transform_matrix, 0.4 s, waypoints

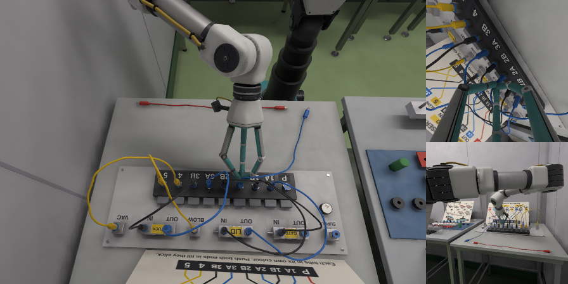R 592 -312 89, 64 -4 -77, -26 93 -27, 0, tips 0 -5 200, -1 2 199, -6 2 200. Base. Camera 762 -381 654, -43 0 -90, 3 100 -1
matrix: -0.722 -0.262 0.640 0.592 -0.372 0.927 -0.039 -0.312 -0.583 -0.267 -0.767 0.089; gripper: 0.000; thumb: 0.000 -0.005 0.200; index: -0.001 0.002 0.199; middle: -0.006 0.002 0.200
base: 0.000 0.000 0.000

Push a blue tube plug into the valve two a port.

matrix: -0.731 -0.262 0.631 0.591 -0.370 0.928 -0.043 -0.313 -0.574 -0.264 -0.775 0.090; gripper: 0.034; thumb: 0.000 0.018 0.190; index: -0.023 -0.013 0.186; middle: 0.023 -0.013 0.186
